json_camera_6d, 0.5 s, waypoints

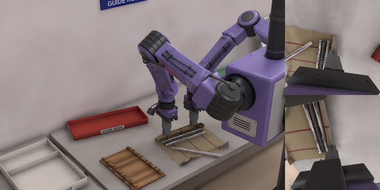R 225 118 1868, 1 88 47, -51 -39 76, 2. L 102 155 1803, 2 89 46, -51 -39 77, 2. Base. Camera 1815, -2 -89 -46
{"right": {"position": [0.225, 0.118, 1.868], "rotation": [-0.860, 0.249, -0.446, -0.511, -0.394, 0.764], "gripper": 0.002}, "left": {"position": [0.102, 0.155, 1.803], "rotation": [-0.862, 0.250, -0.441, -0.506, -0.391, 0.769], "gripper": 0.002}, "base": [0.000, 0.000, 0.000]}

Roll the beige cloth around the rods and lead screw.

{"right": {"position": [0.218, 0.130, 1.889], "rotation": [-0.860, 0.250, -0.446, -0.511, -0.396, 0.763], "gripper": 0.000}, "left": {"position": [0.095, 0.168, 1.825], "rotation": [-0.862, 0.252, -0.440, -0.507, -0.392, 0.768], "gripper": 0.000}, "base": [0.000, 0.000, 0.000]}
